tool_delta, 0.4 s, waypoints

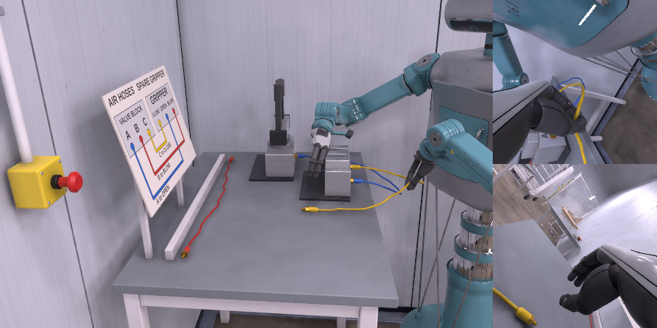R 176 513 1231, -30 90 -32, -18 -39 -90, 26, tips 15 26 125, 21 67 126, 4 67 125. L 450 552 1198, -37 93 9, -24 -1 -97, 0, tips 14 -42 125, 22 -48 125, 6 -48 126. Base. Camera 1520, -2 36 93, 100 5 0

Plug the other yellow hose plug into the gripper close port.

R511476557529507486499t500500500 L500500500500500500501t504476490i497514493m499509495 B500500500
